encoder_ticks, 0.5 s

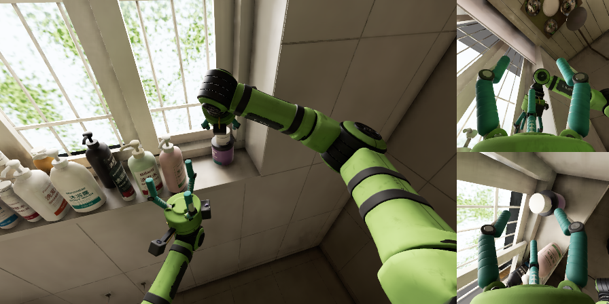R joints 82 29 -68 97 -140 98 101, 636 -154 229, 68 -20 -71, -58 -73 -35, 80. L joints 17 -7 -34 73 3 89 -146, 410 0 255, 0 0 100, -93 -36 0, 84. Torso joints 829. Camera 131 -24 548, 73 -22 -65, -29 -96 0
2985,2378,1277,3147,458,3161,3194,80,2242,1964,1659,2874,2087,3061,389,84,829

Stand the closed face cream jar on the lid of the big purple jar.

done
